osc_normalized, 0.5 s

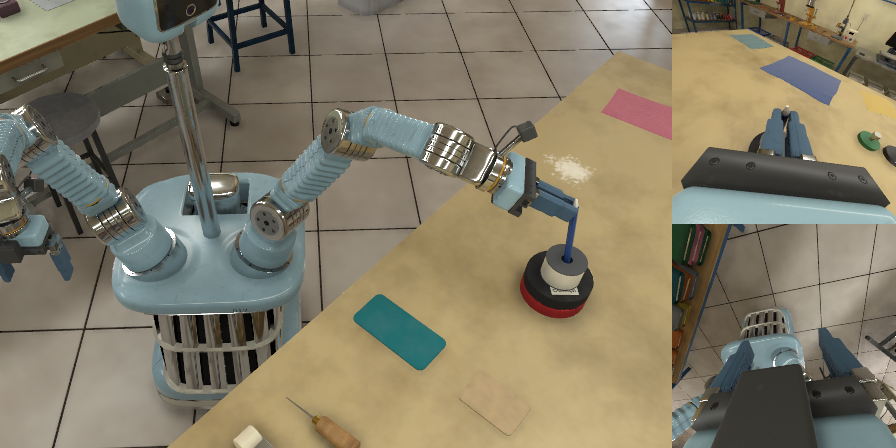R 424 -202 933, 0 0 -100, 0 -100 0, 94. L 431 709 1070, 28 90 -35, 96 -28 6, 10. Camera 1109 302 1782, -68 3 -74, 4 100 0

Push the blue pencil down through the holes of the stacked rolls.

[0.001, 0.000, 0.000, 0.000, 0.000, 0.000, -1.00, 0.051, 0.074, -0.311, -0.136, 0.098, 0.001, 1.00]
